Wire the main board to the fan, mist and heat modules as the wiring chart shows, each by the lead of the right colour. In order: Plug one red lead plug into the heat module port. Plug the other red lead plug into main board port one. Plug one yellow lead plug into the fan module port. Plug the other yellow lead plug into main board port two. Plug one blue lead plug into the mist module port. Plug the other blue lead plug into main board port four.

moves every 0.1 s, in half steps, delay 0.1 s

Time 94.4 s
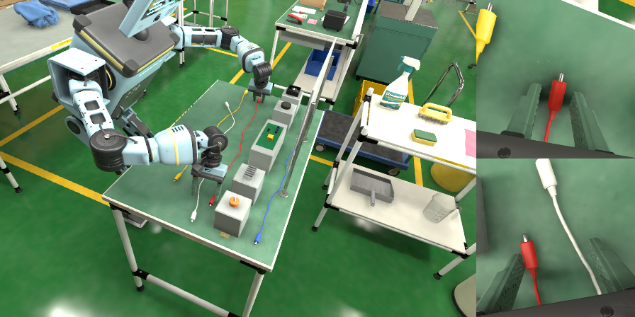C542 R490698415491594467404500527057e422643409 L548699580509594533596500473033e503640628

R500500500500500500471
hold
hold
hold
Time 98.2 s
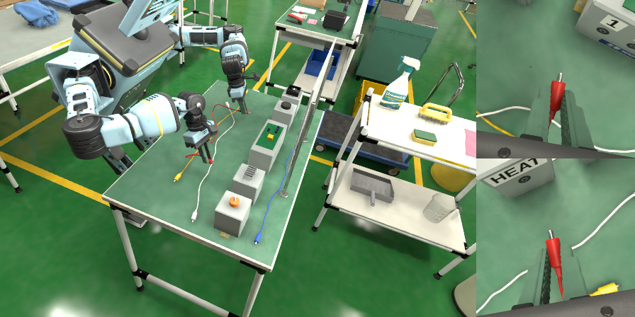C542 R492676438530594482448500415012e412627404 L526677516533594493479500402013e508627598

R563556493500478500500 L542552443500526500500
R554550493501484498500 L543546455498520499500
R543532492 L539532471498512499500
R534512489 L534514484
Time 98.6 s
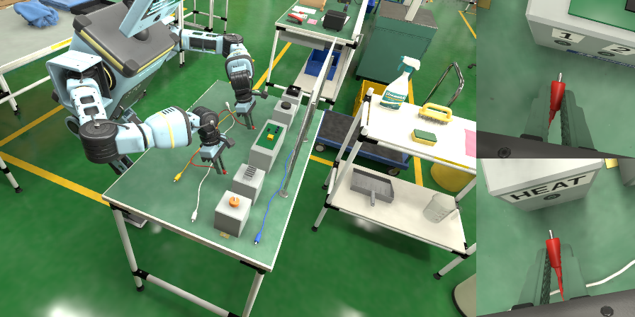C542 R504688436532594487461500408012e418633407 L534687504531594487462500408013e508634589

R519502494500500500500 L520504493
R505500498
hold
L501500503
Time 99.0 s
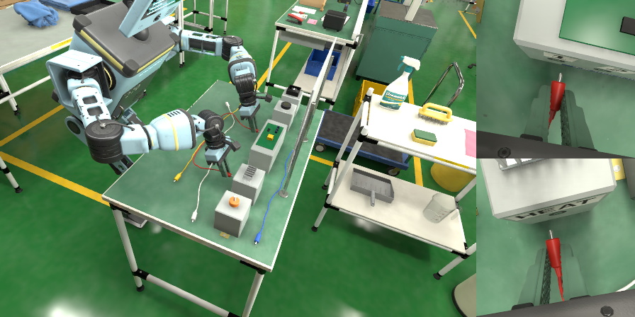C542 R508688435532594487461500408012e421634408 L537688503532594487461500408013e507636586

hold
hold
hold
R500500496 L502500501
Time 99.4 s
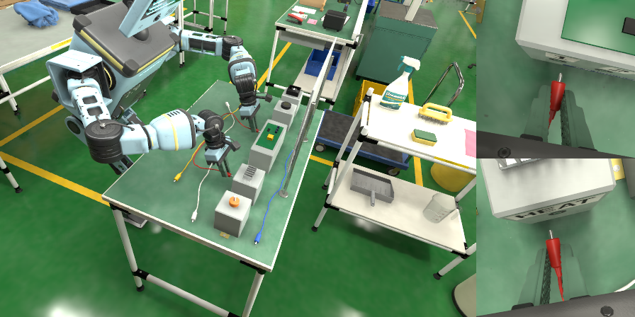C542 R508688435532594487461500408012e421634408 L538688503532594487461500408013e507636587

R500500491 L505500503
R501500489 L508500502
R501500489 L508500502
R503502490498498499500 L506502501
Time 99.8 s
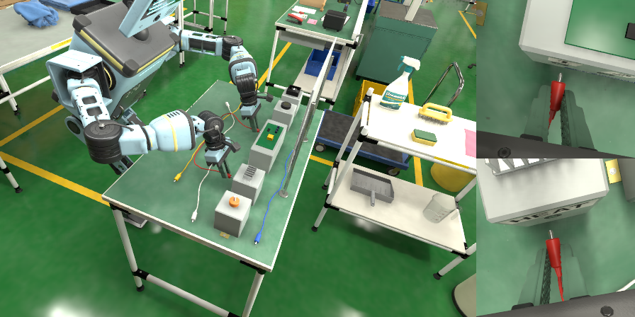C542 R508688433532594487461500408012e421634408 L539688504532594487461500408013e507636587

R504502489 L506502501
R506500489 L507500499
R507500492 L508498498
R507500495 L509498496
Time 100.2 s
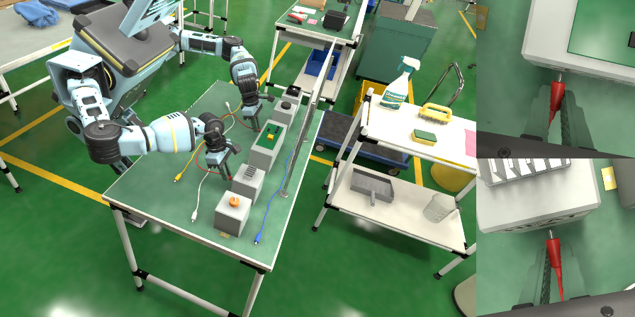C542 R509688431532594486462500408012e420635408 L540689504532594487461500408013e507636587

R507500495 L509498496
R509500496 L508500498
R511500497 L511500497
R511500497 L514502496
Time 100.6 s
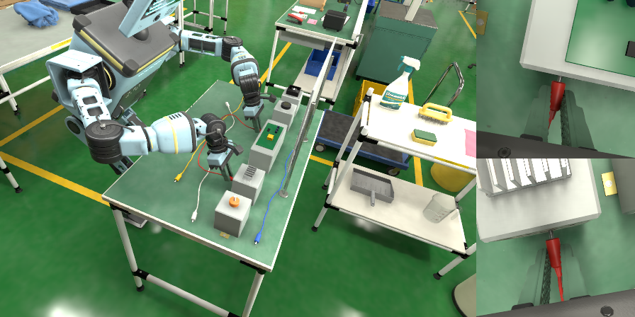C542 R511688431532594487462500407012e422635408 L542688503531594487461500408013e507636585

R512498491 L514502496
R514498492 L516502495
R516498491 L519502494
R516498491 L517502493
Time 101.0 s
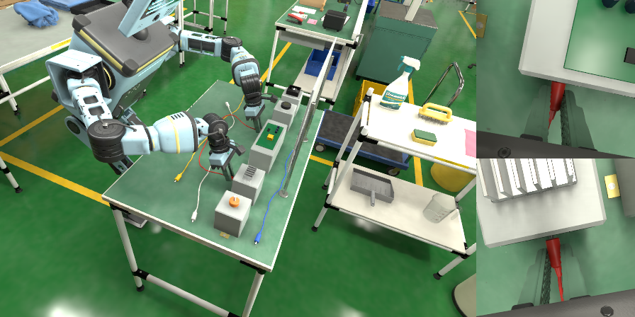C542 R512688430531594487462500407012e423635409 L543688503531594487461500408013e507636584

R514498492
hold
hold
R504500497 L504502500
R498500499 L496502503e502494508
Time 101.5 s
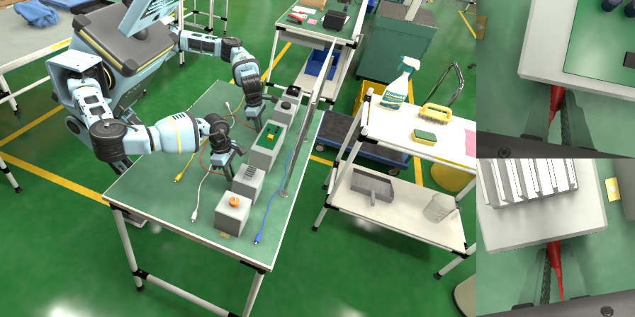C542 R512688430531594487462500407012e424635410 L543688503531594487461500408013e507636584

R496500500
hold
L496502503
hold
R496500498500502500520 L496502503501500503520
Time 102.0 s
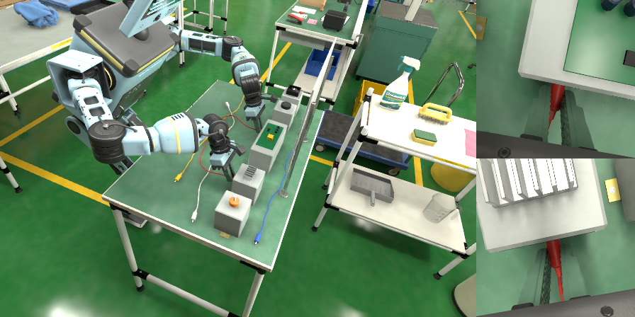C542 R512688430533594487462500407012e423635409 L543688503532594486461500408013e507636585

L497502501
R499498497
hold
L502500501
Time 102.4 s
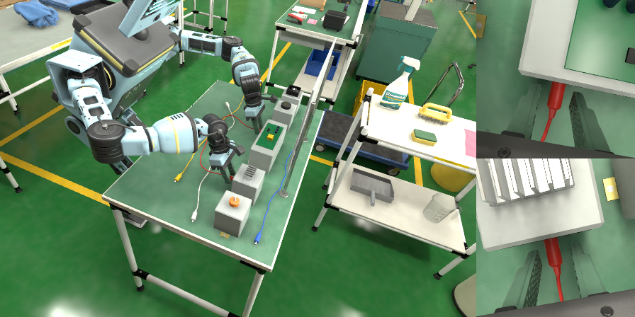C542 R512688430533594486461500408032e422635409 L543689503531594487461500408033e507636585

hold
hold
hold
hold
R487482507 L488482505
